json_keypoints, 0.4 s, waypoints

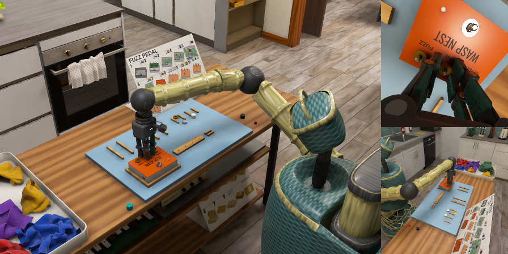R 638 248 84, 0 0 -100, -25 97 0, 22. Base. Camera -418 999 1080, 60 -56 -57, -68 -73 0
{"arm": {"points": [637.9, 248.3, 203.9, 643.3, 228.1, 83.9, 632.8, 268.4, 83.8]}, "base": [0.0, 0.0, 0.000]}

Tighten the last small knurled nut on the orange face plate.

{"arm": {"points": [638.0, 248.0, 202.6, 651.1, 242.3, 82.6, 625.2, 254.6, 82.6]}, "base": [-0.1, 0.1, 0.000]}
